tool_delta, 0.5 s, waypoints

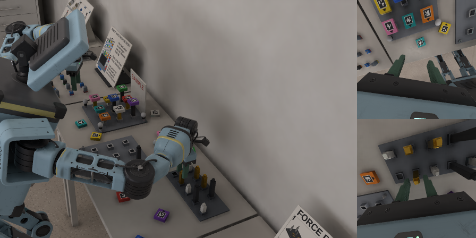R 76 1043 1220, 0 100 -1, 48 -1 -88, 34. L -407 906 1627, 0 100 0, -3 0 -100, 58. Base. Camera 1114, 3 55 84, 100 -6 0

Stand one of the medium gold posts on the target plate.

R498499521501501501500 L500500500
